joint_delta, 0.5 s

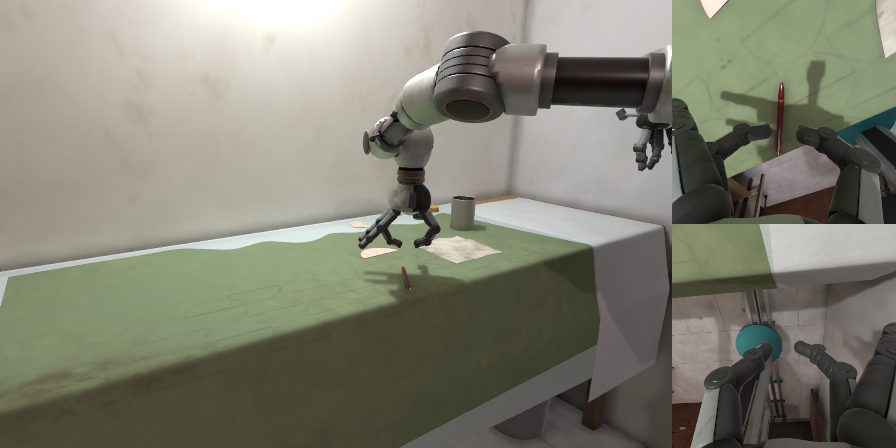R joints 113 55 -108 109 -77 87 -38, 470 -270 237, 0 0 -100, 0 -100 0, 23, tips 0 -22 145, 23 103 129, 0 19 147, -23 103 129. L joints 97 40 -122 64 -72 68 -105, 653 342 67, 0 0 -100, -57 -82 0, 25, tips 0 22 129, 23 -102 130, 0 -20 131, -23 -102 130. Torso joints 673. Base. Camera -120 1018 382, 82 -51 -25, -53 -85 1

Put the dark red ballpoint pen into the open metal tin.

R500500500500500500501500t500501499i500500500m500500500r500500500 L443477506445502468487501t500500501i500500500m500500500r500500500
